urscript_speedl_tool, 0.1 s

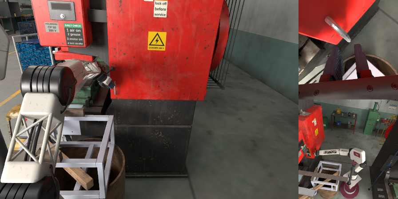R -258 534 1279, 39 76 52, 80 0 -61, 24. Camera 1714, 2 44 90, 100 -5 0

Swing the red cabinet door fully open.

speedl(in_tool([-0.002, -0.001, 0.012, 0.12, 0.00, -0.13]), a=5)
rq_move(190)
